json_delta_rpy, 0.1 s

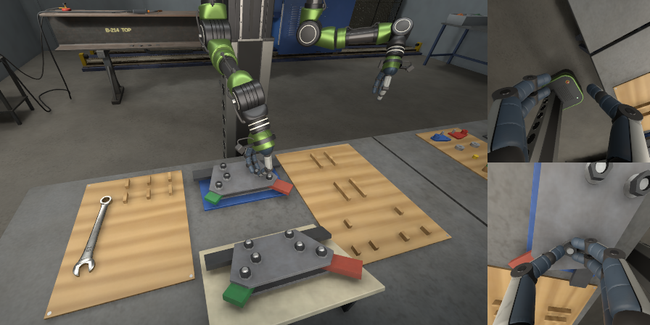R 571 -167 53, -3 -1 -100, -93 -37 3, 8, tips 0 -14 144, 12 12 146, -12 11 145. L 349 452 164, -1 0 -100, 83 -56 0, 55, tips 0 37 146, 12 -35 146, -12 -36 146. Base. Camera 1085 -386 537, -73 24 -63, 29 96 4

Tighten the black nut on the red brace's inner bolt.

{"right": {"position": {"x": -0.1, "y": 0.0, "z": 0.4}, "rotation": {"roll": 0.0, "pitch": -0.1, "yaw": 6.6}, "grip": 0.09, "thumb": {"thumb_x": 0.0, "thumb_y": -1.3, "thumb_z": 0.2}, "middle": {"middle_x": 0.0, "middle_y": 1.3, "middle_z": 0.2}}}
